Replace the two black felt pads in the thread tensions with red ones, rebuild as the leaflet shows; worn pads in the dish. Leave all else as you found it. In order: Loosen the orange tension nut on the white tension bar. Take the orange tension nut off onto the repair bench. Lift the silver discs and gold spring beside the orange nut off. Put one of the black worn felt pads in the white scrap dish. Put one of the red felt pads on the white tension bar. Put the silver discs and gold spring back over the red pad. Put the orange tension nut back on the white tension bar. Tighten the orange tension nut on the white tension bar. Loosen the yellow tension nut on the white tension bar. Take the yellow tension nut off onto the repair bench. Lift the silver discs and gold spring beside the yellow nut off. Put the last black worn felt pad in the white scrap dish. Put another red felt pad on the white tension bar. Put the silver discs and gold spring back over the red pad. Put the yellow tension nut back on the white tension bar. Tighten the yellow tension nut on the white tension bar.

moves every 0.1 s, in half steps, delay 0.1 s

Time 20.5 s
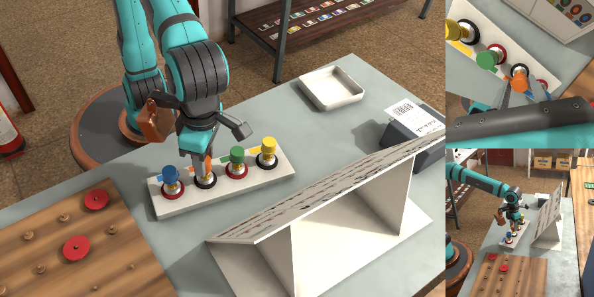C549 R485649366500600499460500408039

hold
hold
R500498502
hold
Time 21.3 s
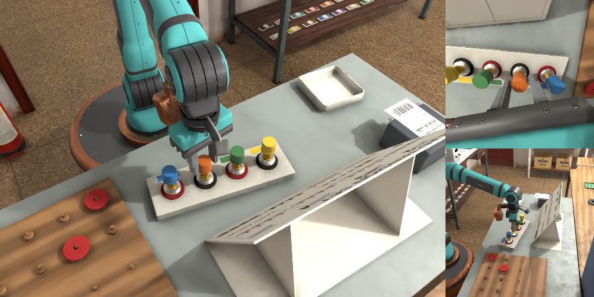C549 R485649366500600500422500438029

R500496504500500500500
R500496504500492500500
R500496502500454500500
R500496502500410500500
R500496502500372500500
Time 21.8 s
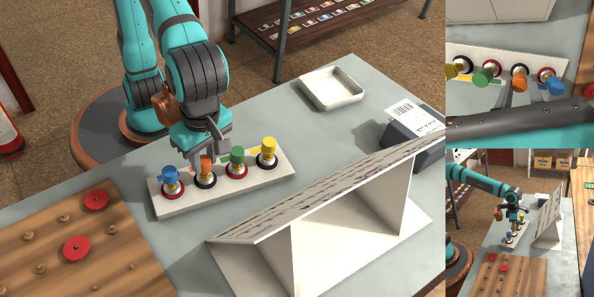C549 R485649366500600500428500431029

R500496502500354500500
R500496502500346500500
R500496502500344500500
R500496502500342500500
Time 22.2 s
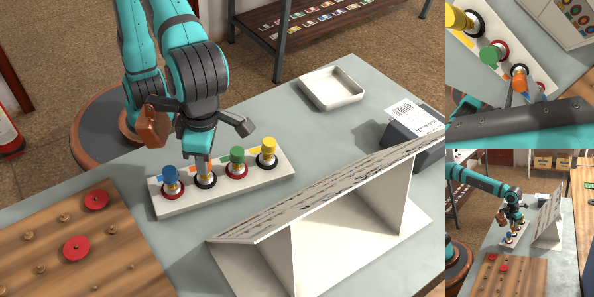C549 R485649366500600500504500400029

R500496502500342500500
R500496502500342500500
R500496504500342500500
R500496504500342500500
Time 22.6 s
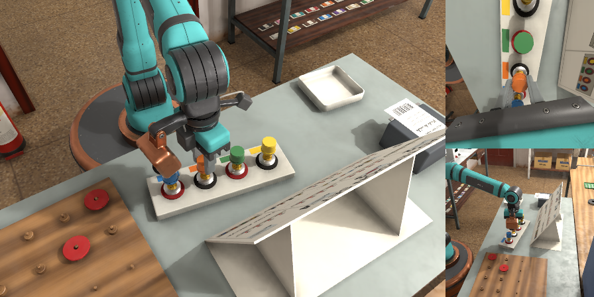C549 R485649366500600500576500435029

R500496502500342500500
R500496502500342500500
R500496504500342500500
R500496504500342500500
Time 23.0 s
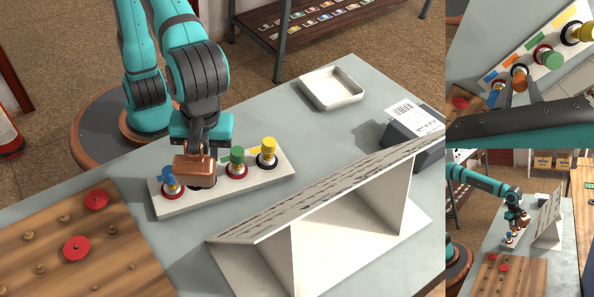C549 R485649366500600500599500512029

R500496504500344500500
R500496504500344500500
R500496502500344500500
R500496502500342500500
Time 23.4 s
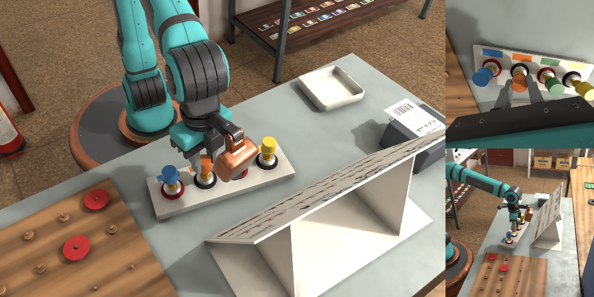C549 R485649366500600500567500574029

R498496502500342500500
R498496502500342500500
R500496504500342500500
R500496504500342500500
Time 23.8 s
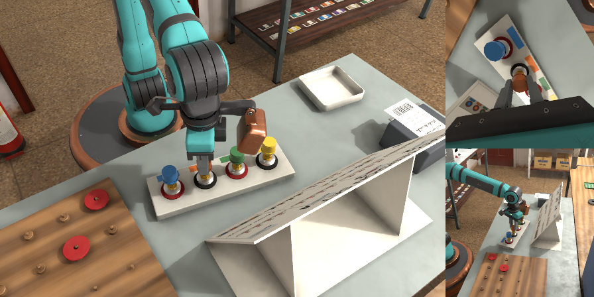C549 R485649366500600500481500598029

R500496502500342500500
R500496502500342500500
R500496502500342500500
R500496502500342500500
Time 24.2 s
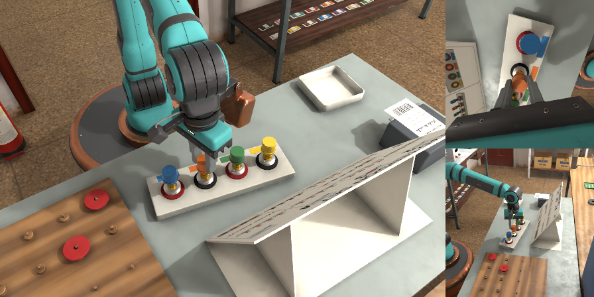C549 R485649366500600500421500561029

R498496502500350500500
R498496502500388500500
hold
R500496502500470500500
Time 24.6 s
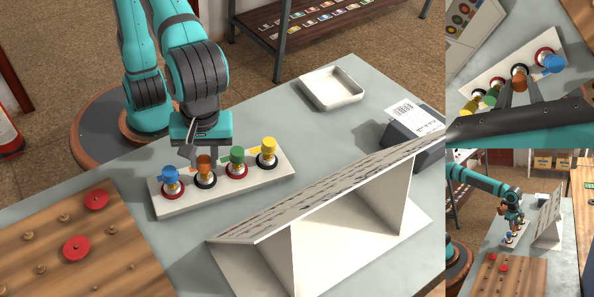C549 R485649366500600500400500490029

hold
hold
hold
hold
R500496502500500500514
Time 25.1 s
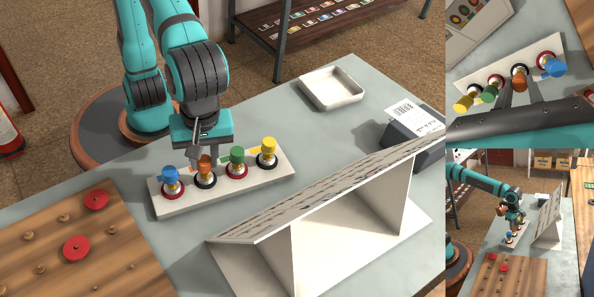C549 R485649366500600500401500485029

R498496502500500500510
hold
hold
R500498502500508500500
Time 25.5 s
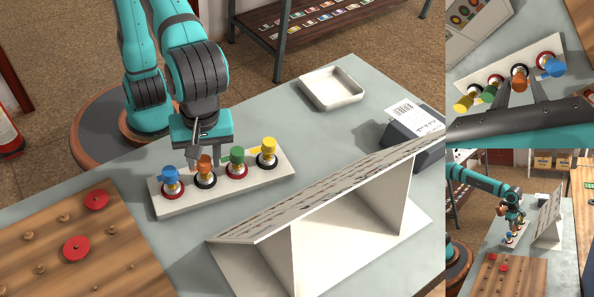C549 R485648366500600500401500485039

R500498502500546500500
R500498502500590500500
R500498504500628500500
R500498504500648500500
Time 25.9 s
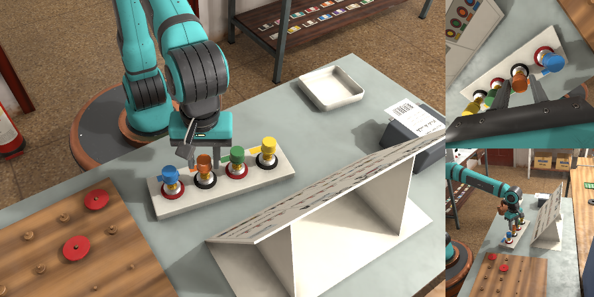C549 R485648366500600500401500510039

R500498504500654500500
R500498502500658500500
R500496502498658500500
R500496502498658500500
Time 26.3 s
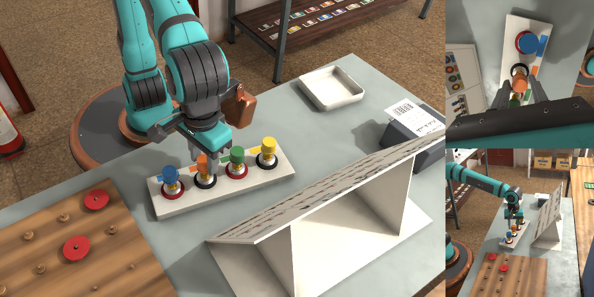C549 R485649366500600500438500579039

R500496504498658500500
R498496504500658500500
R498498504500658500500
R498498502500656500500
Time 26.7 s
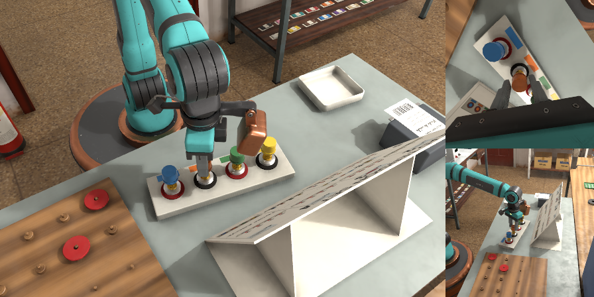C549 R485648366500600500516500599039

R500498502498656500500
R500498502498656500500
R500498504498658500500
R500498504500658500500
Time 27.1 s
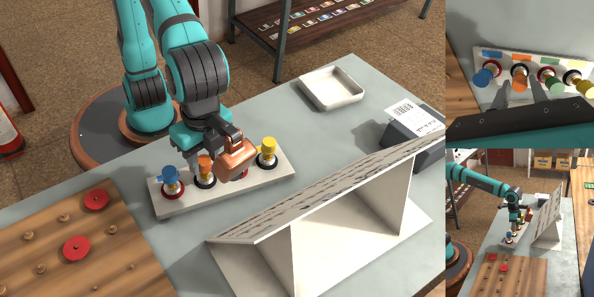C549 R485649366500600500588500547039

R500498502500658500500
R500496502500658500500
R500496502500658500500
R500496502500658500500
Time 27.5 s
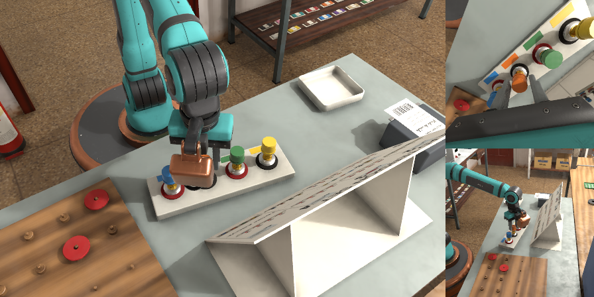C549 R486649366500600500594500467039

R500498502500658500500
R498498502500658500500
R498498502500658500500
R498498502500656502500
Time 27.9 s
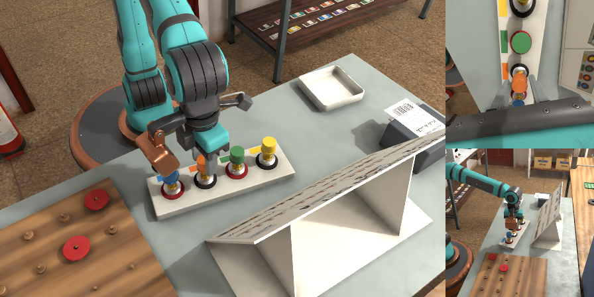C549 R485649366501600500540500408039

R500498502500656502500
R500498502500656500500
R500496502500658500500
R500496504500650500500
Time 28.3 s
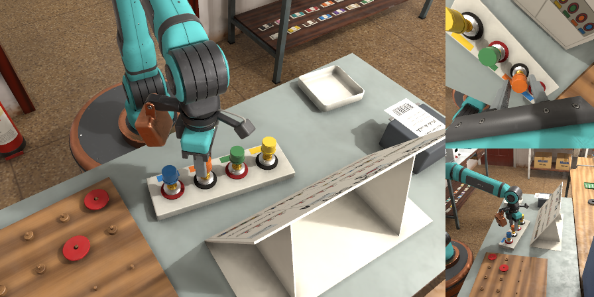C549 R485649366500600500461500408039

R500496504500612500500
R500498502500568500500
R500498502
hold
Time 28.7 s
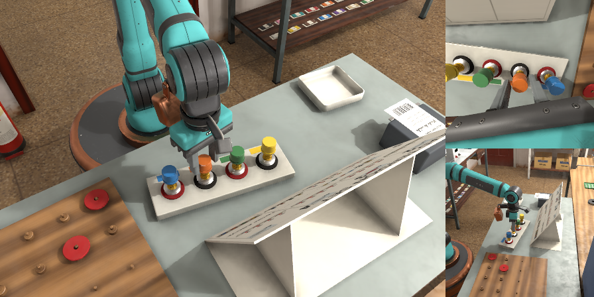C549 R486649366500600500422500437039

hold
hold
R500496504500500500461
hold
hold
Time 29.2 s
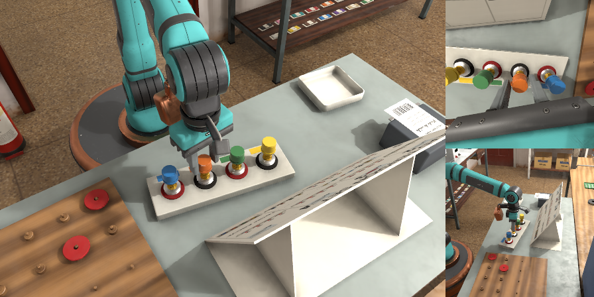C549 R486649366500600500421500438033

hold
R500496504500492500500
R500496504500454500500
R498496502500408500500
R498496502500370500500
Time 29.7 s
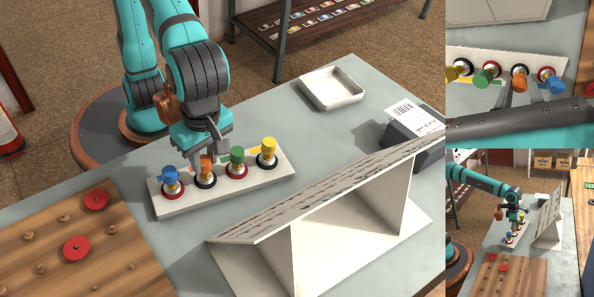C549 R485649366500600500424500435029

R498496502500352500500
R500496502500346500500
R500496502500344500500
R500496504500342500500
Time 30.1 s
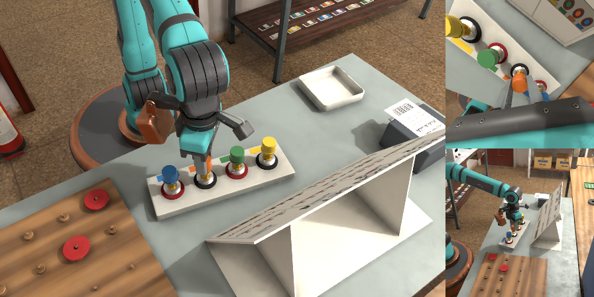C549 R486649366500600500484500401029

R500496504500342500500
R500496502500342500500
R500496502500342500500
R500496502500342500500
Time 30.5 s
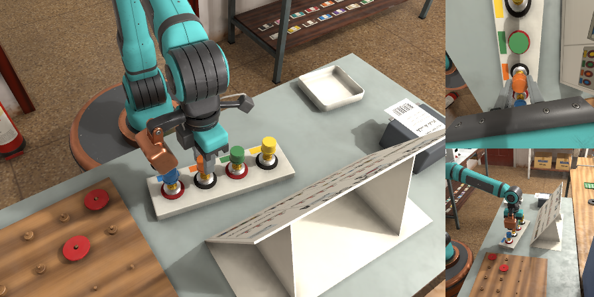C549 R486649366500600500569500428029

R500496502500342500500
R500496502500342500500
R500496502500342500500
R500496502500342500500
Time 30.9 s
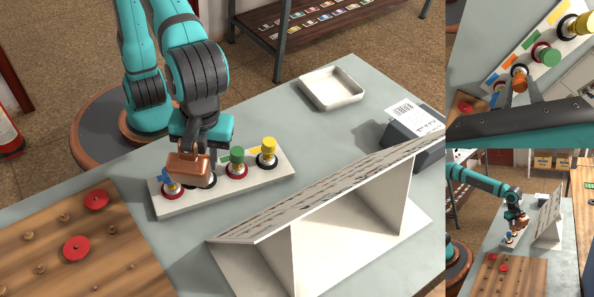C549 R485648366500600500600500502029

R500496502500344500500
R500496502500344500500
R500496502500342500500
R500496502500342500500
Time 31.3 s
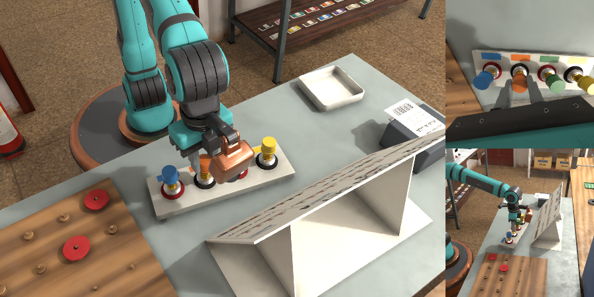C549 R485648366500600500574500567029

R500496502500342500500
R500496502500342500500
R500496502500342500500
R500496502500342500500
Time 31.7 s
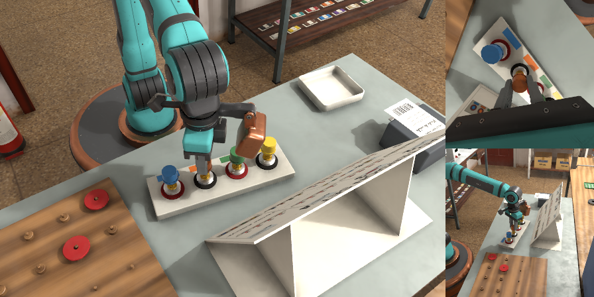C549 R485648366500600500491500600029

R500496502500342500500
R500496502500342500500
R500496502500342500500
R500496502500342500500
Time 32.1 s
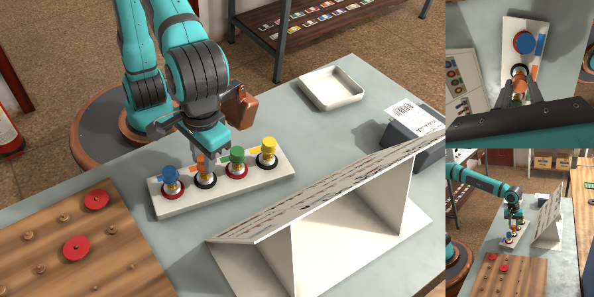C549 R485648366500600500421500561029

R500496502500350500500
R500496502500388500500
hold
hold
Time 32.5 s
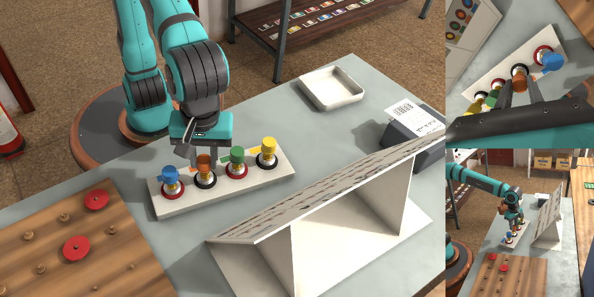C549 R485648366500600500400500498029

hold
hold
hold
R500496504500498500515
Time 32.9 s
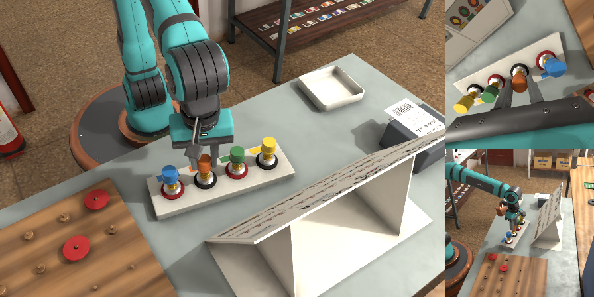C549 R485648366500600500401500486029

R500496504500498500510
hold
R500498502
hold
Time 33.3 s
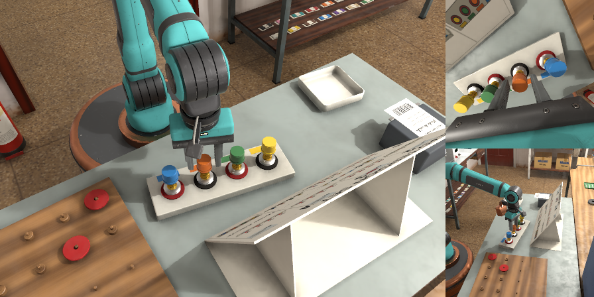C549 R485648366500600500401500485044

hold
hold
hold
R498498504500508500500
R498498504500544500500
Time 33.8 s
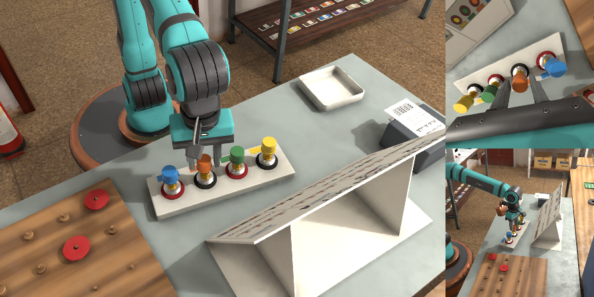C549 R486648366500600500401500485039

R498496504500584500500
R500496502500618500500
R500496502500636500500
R500496502500642500500
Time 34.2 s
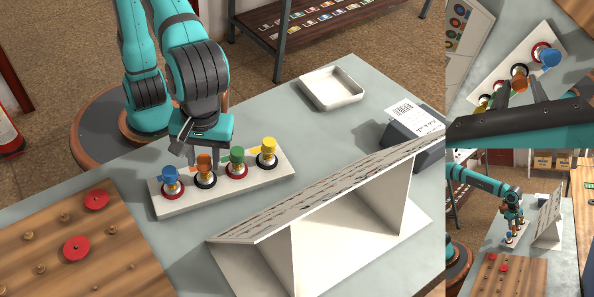C549 R485648366500600500403500526039

R498496502498646500500
R498496502498646500500
R500496502498646500500
R500498504500646498500
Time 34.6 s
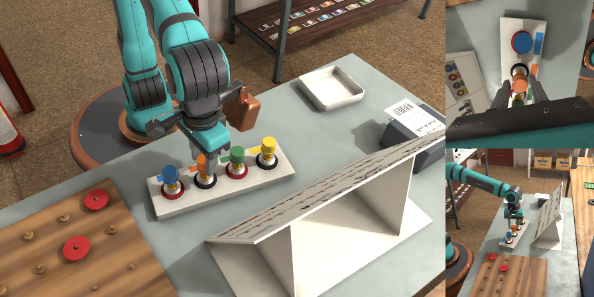C549 R485648366499600500456500590039

R502498504500646498500
R500498504500646498500
R500498502500646500500
R500498502500646500500
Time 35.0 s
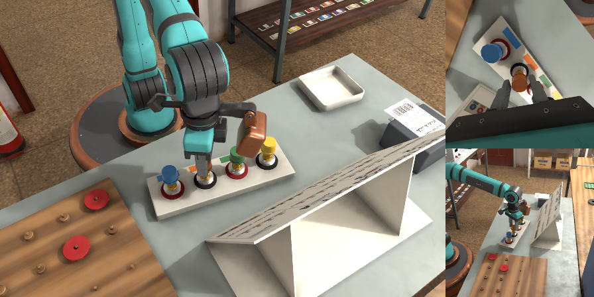C549 R486648366500600500521499598039

R500498502500646500500
R500498502498646500500
R498498502498646502500
R498496502500646502500
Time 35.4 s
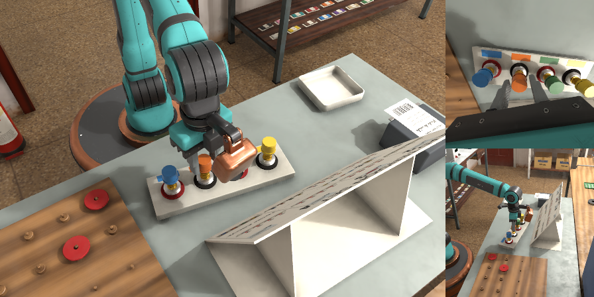C549 R486648366500600500588500548039

R500496502500646500500
R500496502500646500500
R500498504500646500500
R500498504500644500500
